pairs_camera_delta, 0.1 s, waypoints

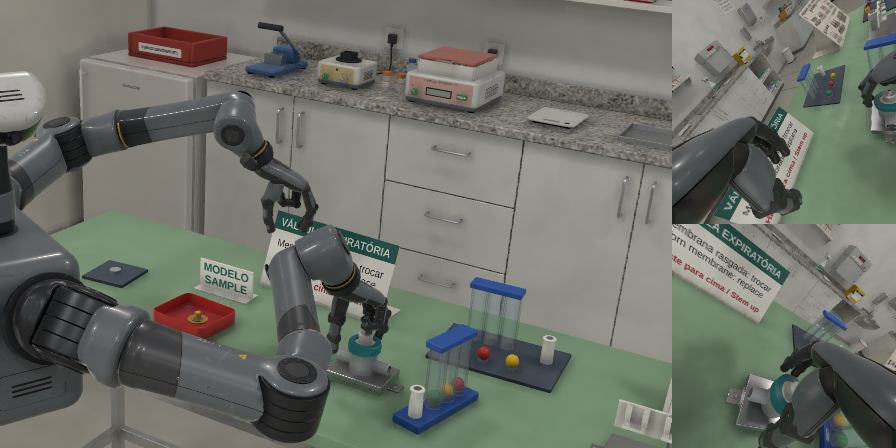R 32 200 1695, -7 94 35, 72 -19 66, 82, tips 16 -2 124, 28 95 125, 6 98 124, -13 40 67. L -93 1 1846, -6 93 35, -94 6 -34, 46, tips 16 -16 123, 26 -78 125, 6 -78 124, -13 -40 67. Base. Camera 859, 7 -93 -35

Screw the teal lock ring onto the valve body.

R: position x=+19 y=+5 z=+3 rotation rx=+0.3 ry=+0.2 rz=+0.0 grip=-2 thumb thumb_x=+0 thumb_y=+0 thumb_z=+0 index index_x=+0 index_y=+0 index_z=+0 middle middle_x=+0 middle_y=-3 middle_z=+0 ring ring_x=+0 ring_y=+0 ring_z=+0 | L: position x=+0 y=+0 z=-1 rotation rx=+0.2 ry=+0.8 rz=+0.6 thumb thumb_x=+0 thumb_y=+1 thumb_z=+0 index index_x=+0 index_y=+0 index_z=+0 middle middle_x=+0 middle_y=+0 middle_z=+0 ring ring_x=+0 ring_y=+0 ring_z=-1 | base forward=+0 left=+0 turn_left=-0.1
